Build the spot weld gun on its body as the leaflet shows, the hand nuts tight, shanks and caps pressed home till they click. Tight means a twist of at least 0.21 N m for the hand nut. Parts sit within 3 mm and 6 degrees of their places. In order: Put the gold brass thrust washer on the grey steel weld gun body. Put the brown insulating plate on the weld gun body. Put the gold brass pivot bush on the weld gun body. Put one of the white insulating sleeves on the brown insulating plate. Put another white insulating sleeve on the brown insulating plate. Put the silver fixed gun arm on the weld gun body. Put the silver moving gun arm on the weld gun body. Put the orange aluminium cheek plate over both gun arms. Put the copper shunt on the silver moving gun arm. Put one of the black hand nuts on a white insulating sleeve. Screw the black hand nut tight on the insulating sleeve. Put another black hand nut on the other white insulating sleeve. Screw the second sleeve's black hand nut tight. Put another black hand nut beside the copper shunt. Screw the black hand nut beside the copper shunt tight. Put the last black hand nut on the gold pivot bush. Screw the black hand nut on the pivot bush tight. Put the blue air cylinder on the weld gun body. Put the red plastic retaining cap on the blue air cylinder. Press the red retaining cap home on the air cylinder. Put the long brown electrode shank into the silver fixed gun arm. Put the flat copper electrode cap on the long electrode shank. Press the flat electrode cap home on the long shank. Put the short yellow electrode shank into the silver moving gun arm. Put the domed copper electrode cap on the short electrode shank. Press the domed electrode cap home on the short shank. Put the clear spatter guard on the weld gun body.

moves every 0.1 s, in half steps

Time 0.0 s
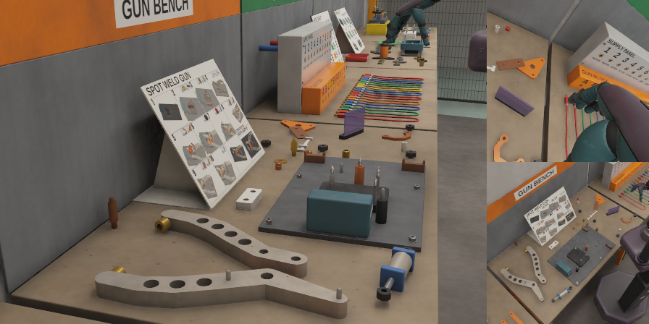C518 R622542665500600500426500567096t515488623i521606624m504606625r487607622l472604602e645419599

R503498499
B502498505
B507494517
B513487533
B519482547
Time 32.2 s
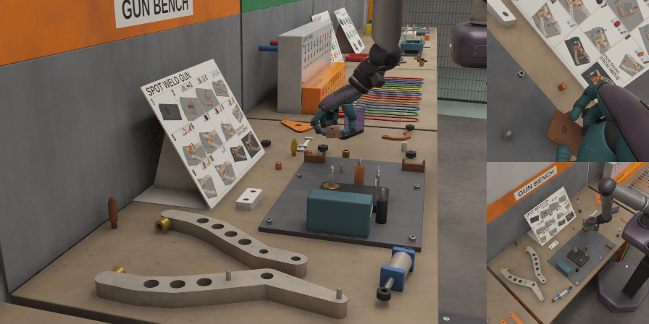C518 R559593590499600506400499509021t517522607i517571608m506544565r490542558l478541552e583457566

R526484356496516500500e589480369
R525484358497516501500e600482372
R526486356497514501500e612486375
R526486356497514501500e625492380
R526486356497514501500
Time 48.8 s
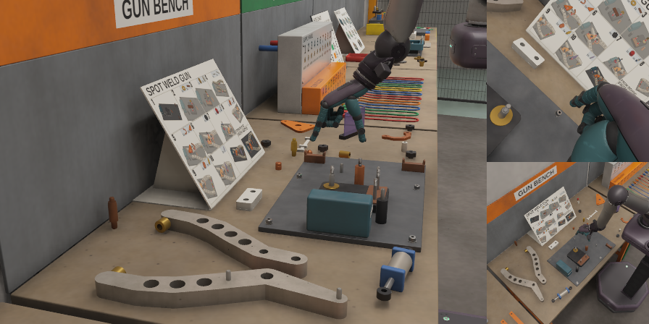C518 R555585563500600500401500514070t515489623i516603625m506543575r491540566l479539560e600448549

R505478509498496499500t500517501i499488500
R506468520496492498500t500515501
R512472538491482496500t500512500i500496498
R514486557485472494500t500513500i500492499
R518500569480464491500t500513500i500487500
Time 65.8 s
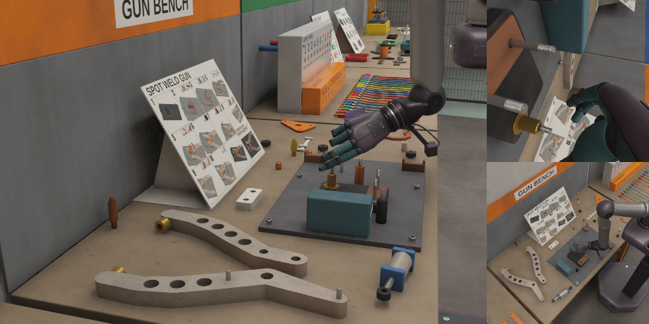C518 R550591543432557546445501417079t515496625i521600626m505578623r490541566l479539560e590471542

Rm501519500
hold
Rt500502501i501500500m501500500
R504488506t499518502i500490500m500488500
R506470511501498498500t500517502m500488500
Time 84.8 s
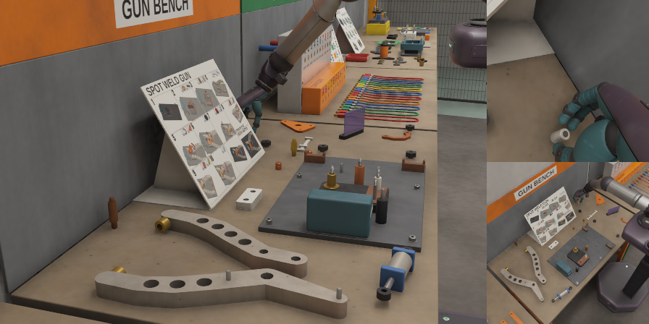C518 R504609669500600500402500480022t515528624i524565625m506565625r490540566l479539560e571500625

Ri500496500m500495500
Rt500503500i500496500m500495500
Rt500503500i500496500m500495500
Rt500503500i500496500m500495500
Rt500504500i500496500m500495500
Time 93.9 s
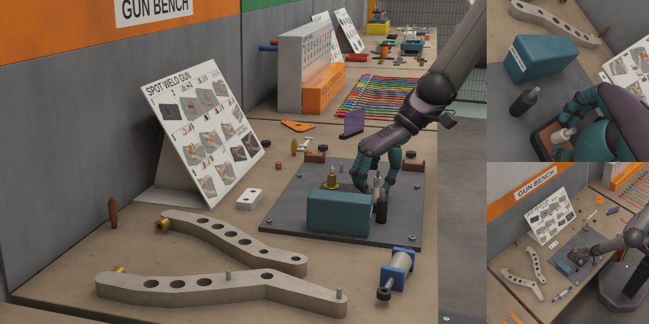C518 R569601523493600502402494481030t515524624i524569625m506569625r490541564l478539558e636474513

Rr500500502
R501494503
R501488503l500500501
R501472503
R501458503
R502448501
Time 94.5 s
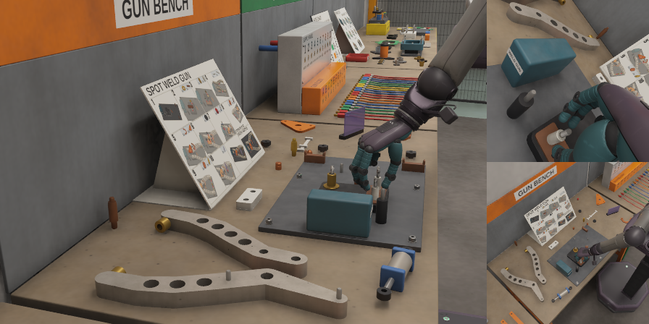C518 R569598523493600502402494481030t515524624i524569625m506569625r490541566l479539560e637470514

R502448501
R502460501
hold
hold
hold
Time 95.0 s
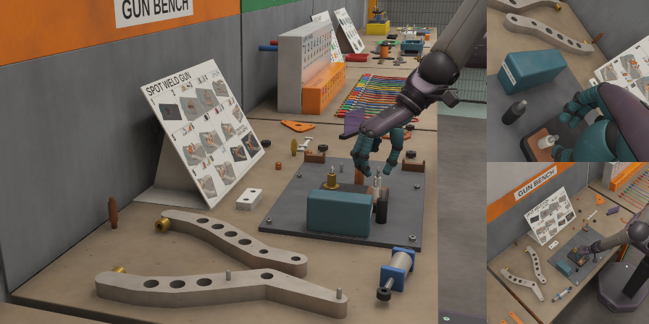C518 R569591523493600502402494480030t515524624i524569625m506569625r490541566l479539560e638463517

hold
R501484503
R501472503
R501472503
hold
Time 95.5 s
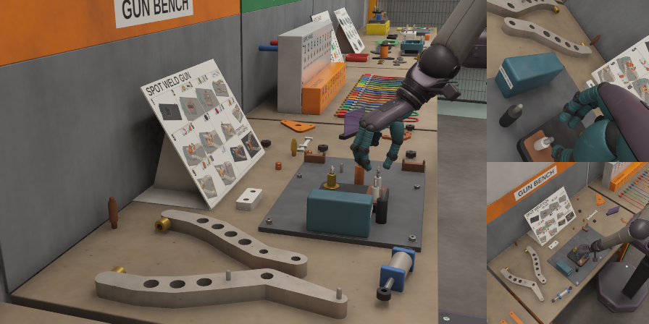C518 R569587523493600501402494481030t515524624i524569625m506569625r490541566l479539560e639461518

hold
hold
hold
B500502500
B499506500
B497513500
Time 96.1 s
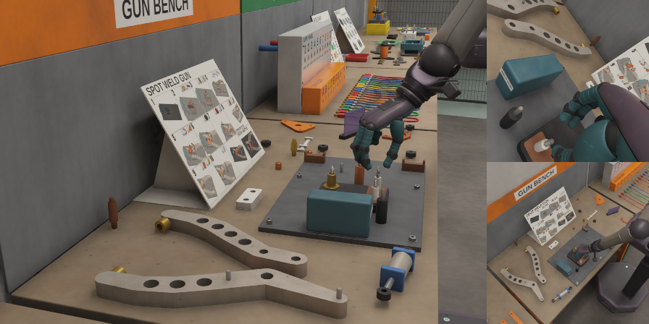C518 R569587521493600501402494481030t515524624i524569625m506569625r490541566l479539560e639460518

B495520500
B494526500
B493532500
B492538500
B491543500
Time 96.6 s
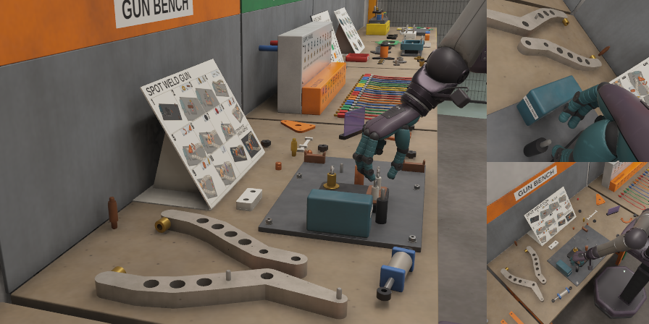C518 R567587504493600502402494481030t515524624i524569625m506569625r490541566l479539560e637460502

B489547500
B488551500
B488555500
B488558501
B487559501
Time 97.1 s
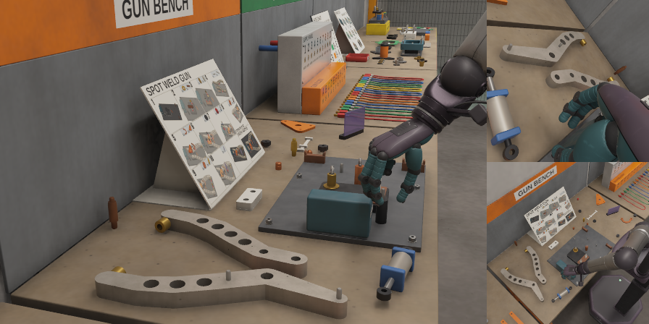C518 R564587477493600502402494480030t515524624i524569625m506569625r490541566l479539560e633460472

B486560500
B486561500
B487561500
B487560500
B488557500
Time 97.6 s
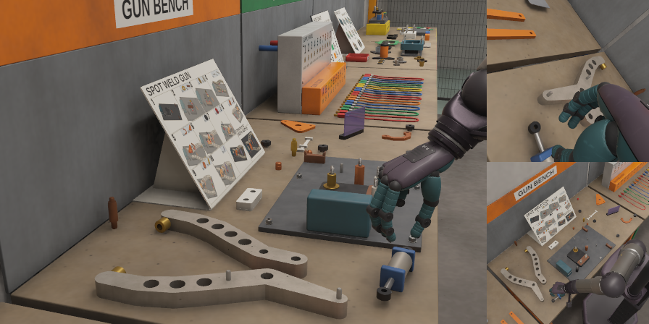C518 R559587439493600502402494480030t515524624i524569625m506569625r490541566l479539560e630460438

B488555500
B489551500
B489547500
B490543500
B492538500
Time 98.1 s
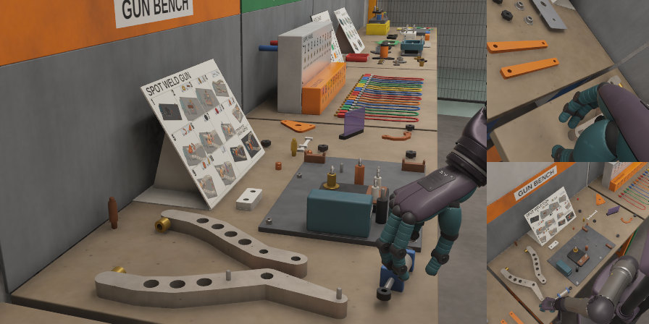C518 R556587415493600502402494480030t515524624i524569625m506569625r490541566l479539560e626460410

B493533501
B494527501
B495520500
B497513500
B499506500
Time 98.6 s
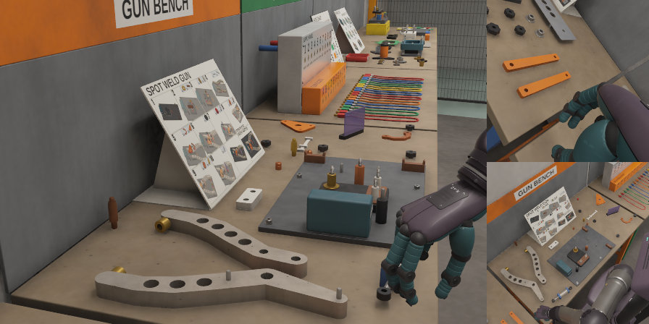C518 R555587401493600502402494480030t515524624i524569625m506569625r490541566l479539560e625460397

hold
hold
hold
hold
R500482511t500493500i500508500m500508500
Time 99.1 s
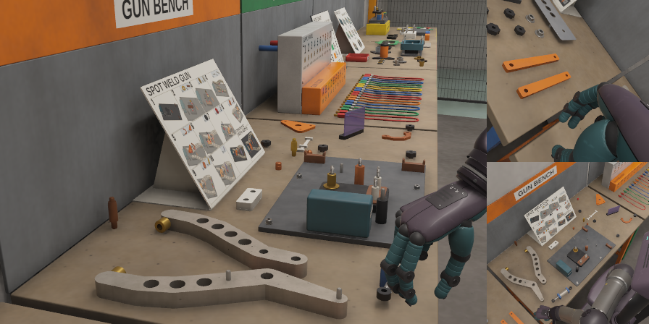C518 R555587401493600502402494480030t515524624i524569625m506569625r490541566l479539560e625460396

R495466522500498500500t500483500i500518500m500517500
R482464545500494500500m500516500
R467474564500492500500
R449492587499488497500
R434502604499484497500
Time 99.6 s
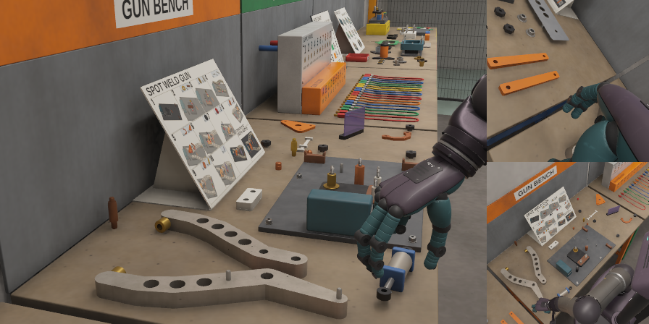C518 R549582411494600502403494475064t515508624i524586625m506586625r490541566l479539560e615453403

R427510616499482497500e350496582
R423510619499482497500e357502592
R424512622499482497500e367508599
R424512622499480497500e377512605
R424512624499480497500e388518610
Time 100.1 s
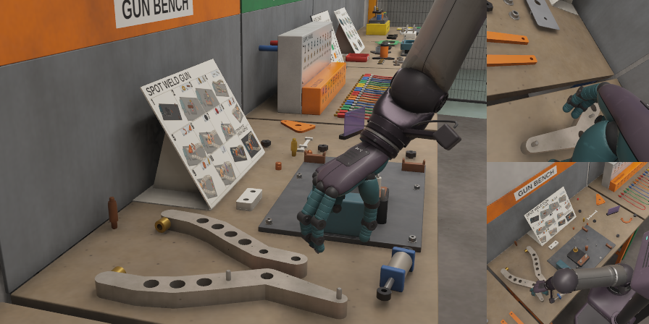C518 R533585434495600501407496463064t515507624i524586625m506586625r490541566l479539560e586453421

R424512622499480497500
R424512622499482497500
R424512622501482498500
R424512622501482498500e433530606
R425512624501482498500e440538600
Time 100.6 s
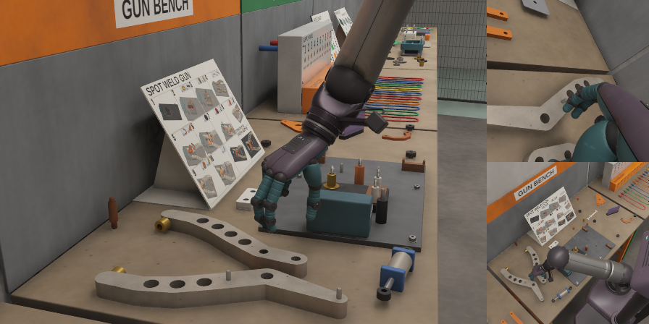C518 R517588458497600500413498451064t515507624i524587625m506586625r490541566l479539560e568458443

R425512624499480497500e447544595
R425512624499480497500
R426512623501480498500
R427512621501482498500
R434516609501484498500
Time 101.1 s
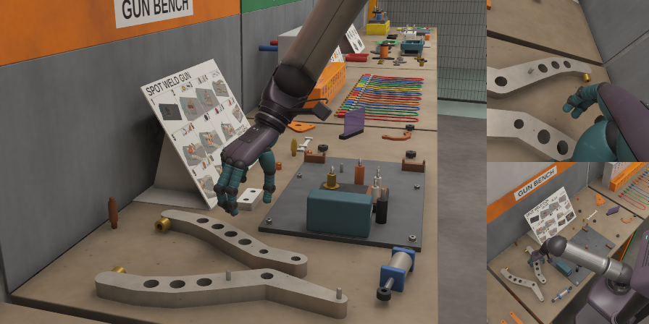C518 R501591482499600500420499440064t515507624i524587625m506586625r490541566l479539560e558468462

R444522593501486498500
R462534566501490498500
R478542540
R491534520
R496520509
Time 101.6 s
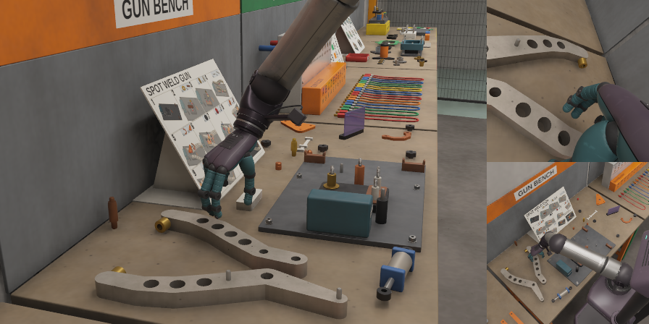C518 R494597493501600500424500436064t515507624i524587625m506586625r490541566l479539560e554479471

R500508504
hold
hold
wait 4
R504496500
hold
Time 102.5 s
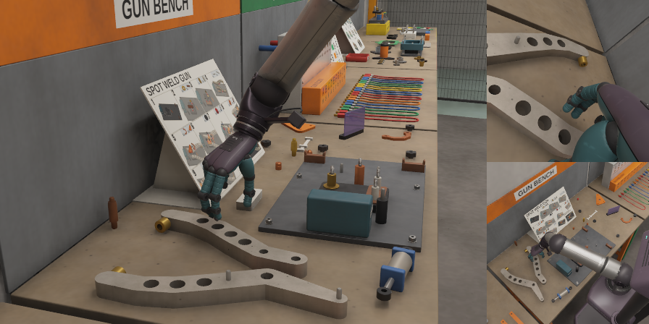C518 R494598493500600500423500436064t515507624i524587625m506586625r490541566l479539560e554481472

hold
R502498501
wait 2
R499508493500502500500
R495518482500506500500
R492524474500508500500
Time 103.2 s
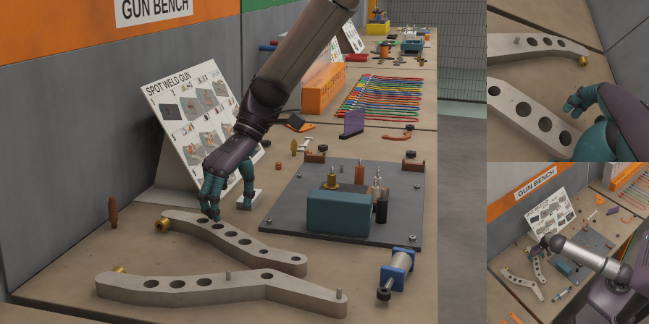C518 R494598493500600500423500436064t515507624i524587625m506586625r490541566l479539560e554481471

R492526473499508502500
R495526481
R500528489
R501528498
R502530501
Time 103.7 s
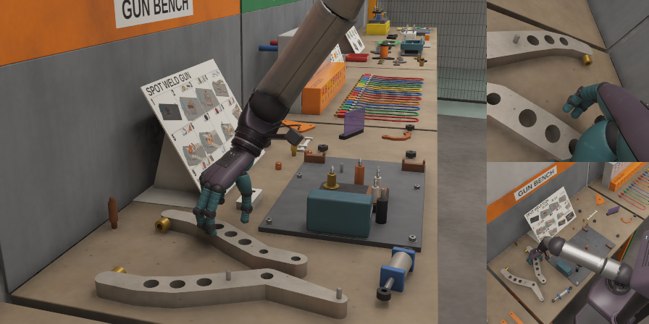C518 R492604488500600500421500439064t515507624i524587625m506586625r490541566l479539560e553485470

R502532501
R502530501
R502522501
hold
hold
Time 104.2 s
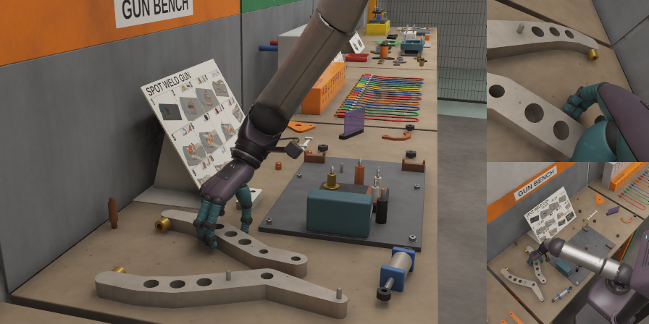C518 R492610488500600500421500439064t515507624i524587625m506586625r490541566l479539560e552489471

R504500502
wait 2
Rt500506500i500494500m500495500
R502500501
Rt500506500i500494500m500495500
Rt500505500i500495500m500495500
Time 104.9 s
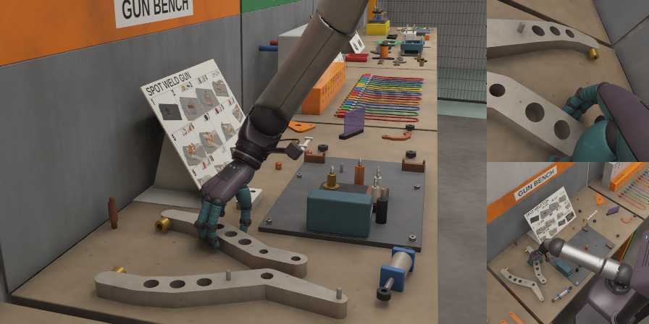C518 R492611488500600500421500439054t515513624i524581625m506582625r490541566l479539560e552490471

Rt500504500i500495500m500495500
Rt500504500i500495500m500495500
Rt500504500i500495500m500495500
Rt500499500i500501500m500495500
Rt500505499i499498500m500497499
Rt501519497i499491499m500492498r500500498l500500498
Rt502532492i498485497m499486495r500500497l501500497
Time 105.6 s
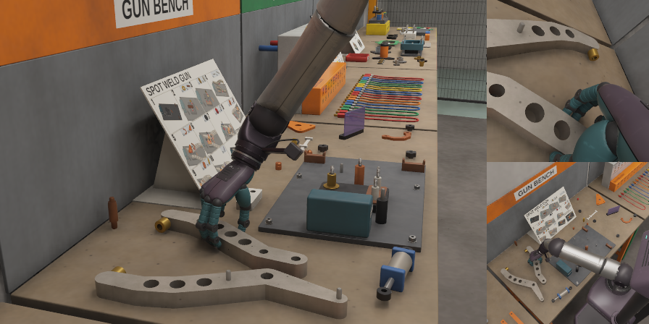C518 R492611488500600500421500439043t515517624i524576625m506575625r490541565l479539559e552490471

Rt503534490i499484496m499484494
Rt503534489i498482496m499482494r500500497l501501497
Rr500500497
R502494501l500500498
R504472502r500500497l500500498
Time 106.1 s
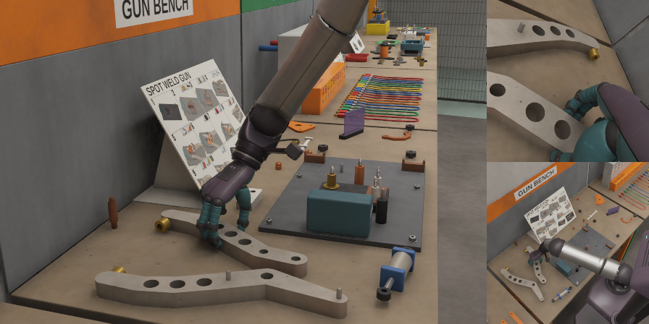C518 R492611488500600500421500439041t515519624i523575625m506575625r490541561l479540555e552490471

R505442502500502500500
R514406508500506500500t503533490i499481496r500501497l500501498
R527380518500512500500
R551378533500520500500e527396483
R574394550500530500500r499501498l500501498
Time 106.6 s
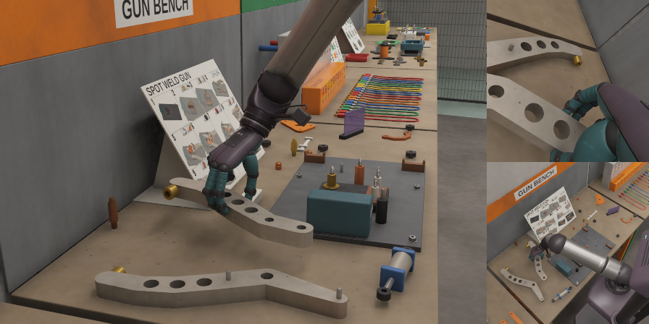C518 R497593492500600500416500445041t515519624i524575626m506575625r490542557l479541552e555475469

R594422564498538499500
R610448573498544499500
R617464578498546499500
R620472579500548500500
R620476579500548500500e517466525
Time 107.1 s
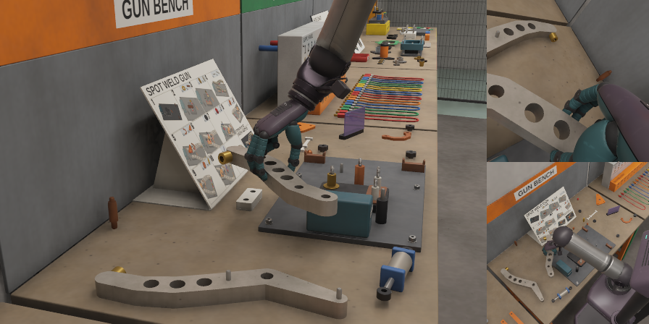C518 R518584506500600500404500473041t515519624i524575626m506575625r490542556l478542551e561460471

R622476580500548500500
R622476580500548500500
R622476580500548500500
R622476580500548500500e512486536
R620478579501548498500
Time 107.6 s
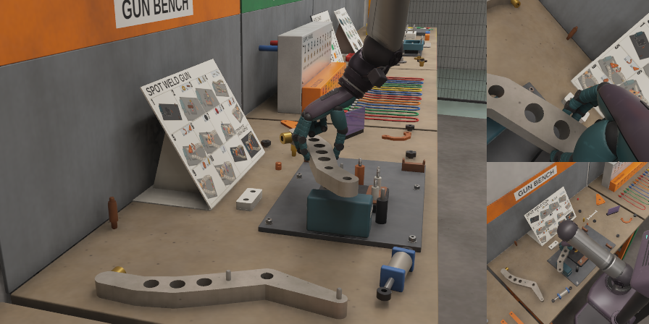C518 R542581523500600500400500506041t515519624i524575626m506575625r490542556l478542551e564455478

R620476579501548498500
R620476579500548500500
R620476579500548500500
R620478579500548500500e515500561
R622478580500548500500
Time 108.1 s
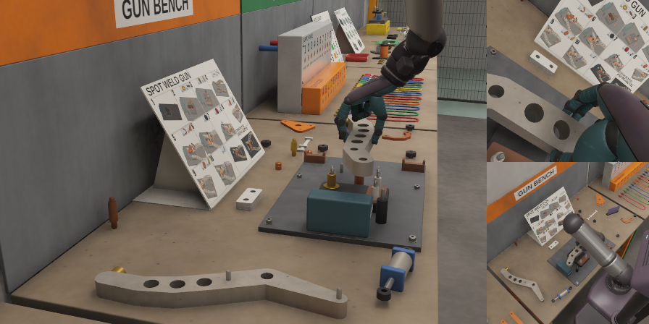C518 R563578537500600500407500536041t515519624i524575626m506575625r490542556l478542551e566454488

R621478577500548500500
R616482575498546499500
R609490570500544500500
R591510557500536500500e507534562
R570532544501528498500e496554557
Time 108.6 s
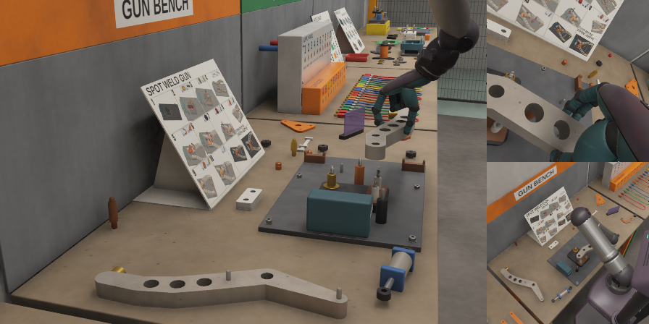C518 R585577552499600499422500563041t515519624i524575626m506575625r490542556l478542551e569456503

R545548526501518498500
R524554515
R513540506
R506520501
hold
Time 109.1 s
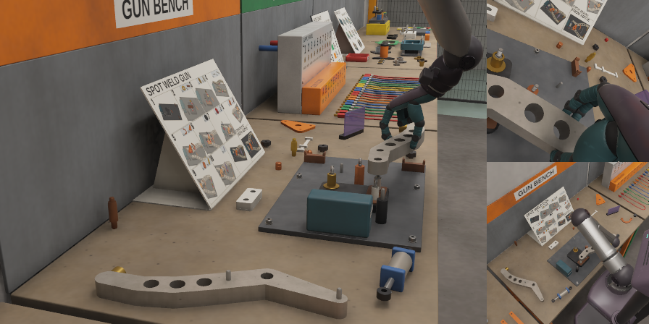C518 R591586556500600499427501569041t515519624i524575626m506575625r490542556l478542551e567467510

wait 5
R501494498
hold
hold
R502504496498502504500
R502512496498502505500
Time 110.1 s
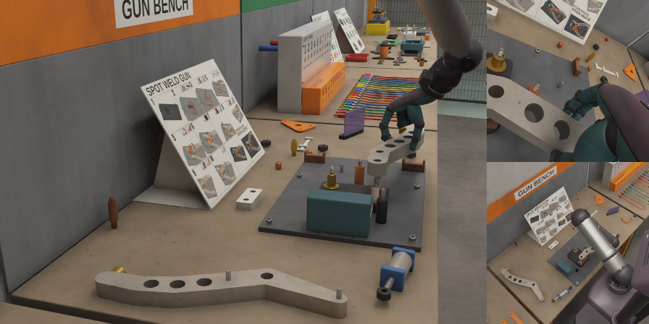C518 R591587555500600499428500569041t515519624i524575626m506575625r490542556l478542551e567467510

R502514496498502505500
R503510497
R501510498
R501510498
R501514498
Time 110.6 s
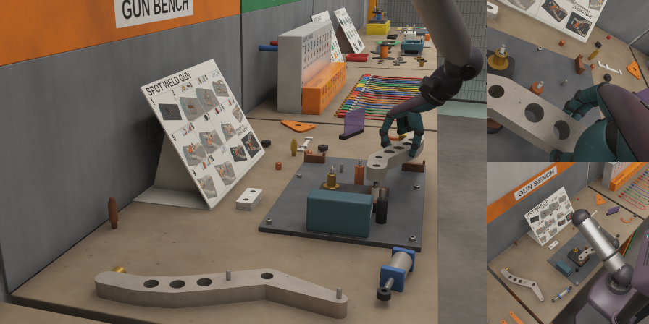C518 R590591555498600498428500570041t515519624i524575626m506575625r490542556l478542551e566471513

R503514499
hold
hold
hold
hold
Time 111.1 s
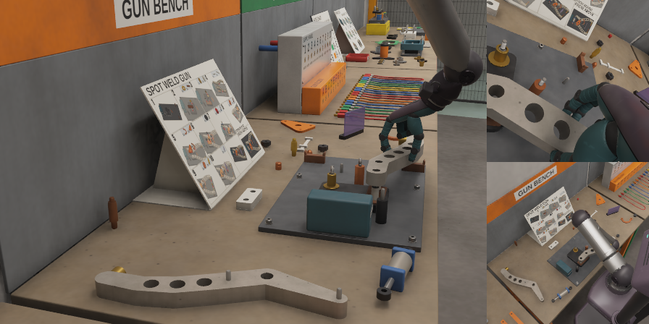C518 R591593555498600498428500569041t515519624i524575626m506575625r490542556l478542551e566474514

R501496498
R503500499503500499500
R503504499
R503506499
R501508498
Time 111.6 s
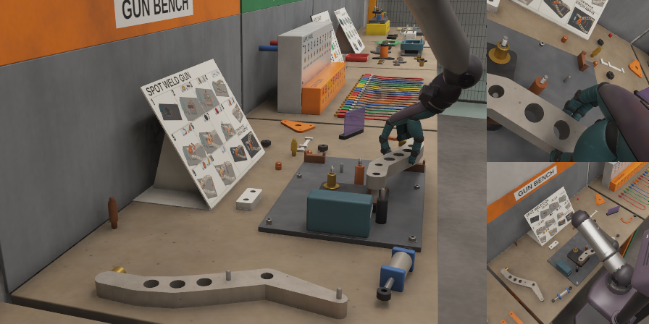C518 R591595555498600499428500569041t515519624i524575626m506575625r490542556l478542551e566475514

R501510498
R503520499e493524501
R503530499e492534503
R503530499
R501522498
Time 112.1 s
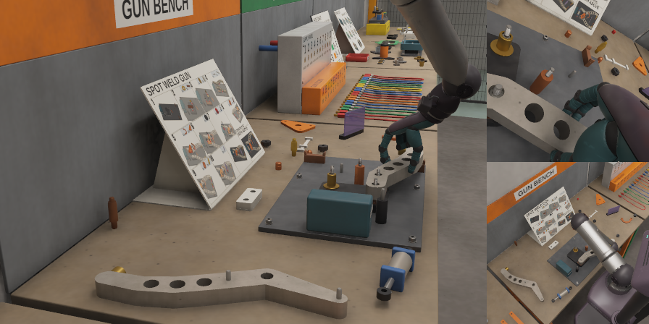C518 R591601555499600499428500569041t515519624i524575626m506575625r490542556l478542551e564481515

hold
R503500499
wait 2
R503500499t502526493i498486497m500487496r500501500
Rt501509499i499495499m500495499
Rt500499500i500501500m500501500r500499500
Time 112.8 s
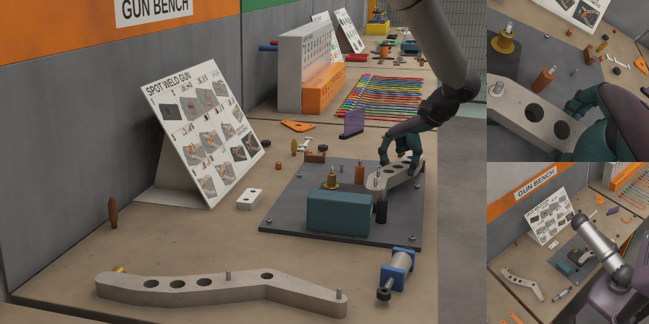C518 R591602555498600499428499569043t515518624i524575625m506575625r490543556l478542551e564483516

Rt500497500i500503500m500503500r500499500
Rt500496500i500505500m500505500
R501500498t500490500i500510500m500511500r500499504l500499504
Rt500492500i500507500m500507500l500499503
Rt500496500i500503500m500503500r500499507l501498506
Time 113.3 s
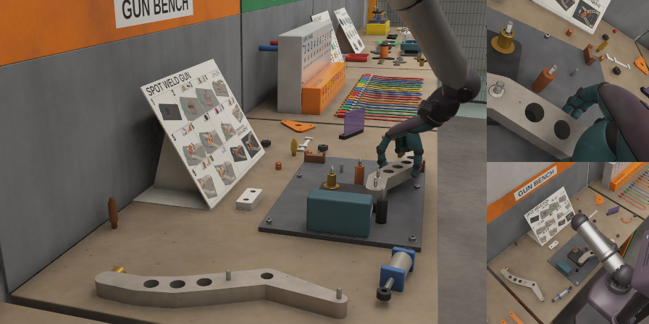C518 R591602555498600499428499570061t515509625i524585626m506585626r490541559l478541553e564483516

Rl500500503
Rt500501500r500500504l500500503
Rt500501500r500500502l500500502
Rr500500502
Rr500500502
R502492501l501500501
R503484499
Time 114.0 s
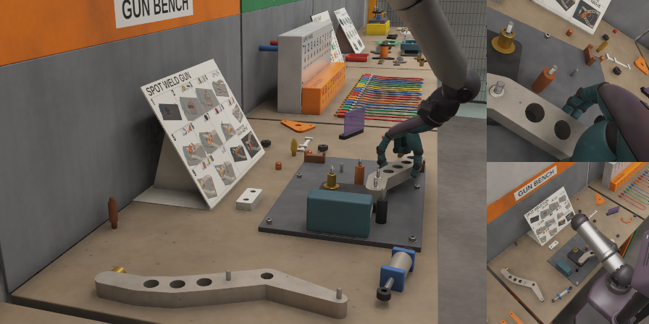C518 R591602555498600499428499569060t515509624i524584626m506584626r490540566l478540558e564483515

R503466499
R503456499l500499501
R503462499
hold
hold
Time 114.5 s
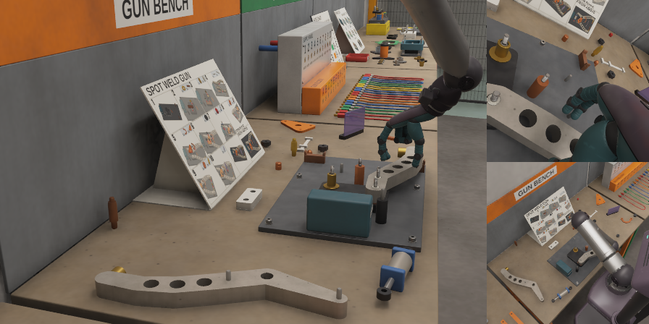C518 R591596555498600499428499569060t515509624i524584626m506584626r490540566l479539560e565477514

hold
hold
R496480494500496500500t500497500i500504500m500504500
R488462488500492500500
R471458472500480500500t500497500i500503500e494458460
